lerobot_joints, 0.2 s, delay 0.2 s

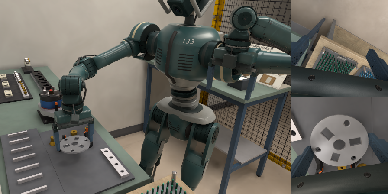R joints 68 18 -68 72 -115 97 -25, 541 -95 69, -1 -1 -100, 96 -28 0, 103. L joints 131 80 -94 137 -57 109 -118, 253 291 302, 0 0 -100, 0 100 0, 110. Torso joints 468. Base. Camera 934 519 536, -72 -58 -38, -64 76 6
{"right_j1.pos": 67.9, "right_j2.pos": 18.0, "right_j3.pos": -67.8, "right_j4.pos": 72.3, "right_j5.pos": -114.7, "right_j6.pos": 97.5, "right_j7.pos": -25.0, "right_grip.pos": 94, "left_j1.pos": 131.2, "left_j2.pos": 79.9, "left_j3.pos": -94.0, "left_j4.pos": 136.7, "left_j5.pos": -57.3, "left_j6.pos": 108.8, "left_j7.pos": -117.8, "left_grip.pos": 100, "t1.pos": 467.9, "forward.pos": 0.0, "left.pos": 0.0, "turn_left.pos": 0.0}

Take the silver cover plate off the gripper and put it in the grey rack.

{"right_j1.pos": 64.1, "right_j2.pos": 15.3, "right_j3.pos": -70.6, "right_j4.pos": 67.1, "right_j5.pos": -117.6, "right_j6.pos": 90.8, "right_j7.pos": -26.5, "right_grip.pos": 85, "left_j1.pos": 131.2, "left_j2.pos": 80.0, "left_j3.pos": -94.0, "left_j4.pos": 136.7, "left_j5.pos": -57.3, "left_j6.pos": 108.8, "left_j7.pos": -117.9, "left_grip.pos": 100, "t1.pos": 468.0, "forward.pos": -0.1, "left.pos": 0.0, "turn_left.pos": 0.0}
